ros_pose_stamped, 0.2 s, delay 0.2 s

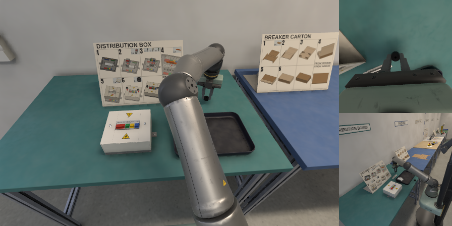R 642 -92 43, 0 -1 -100, -35 -94 1, 23. Base. Camera 14 143 547, 72 -5 -69, -8 -100 0
pose: {position: {x: 0.6420, y: -0.0921, z: 0.0431}, orientation: {x: 0.984, y: -0.177, z: 0.001, w: 0.004}}
gripper: {position: 0.0231}
base: {forward: 0.0000, left: 0.0000, turn_left: 0.000}

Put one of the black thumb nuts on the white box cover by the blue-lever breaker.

pose: {position: {x: 0.5930, y: -0.0450, z: 0.0747}, orientation: {x: 1.000, y: -0.031, z: 0.000, w: 0.003}}
gripper: {position: 0.0138}
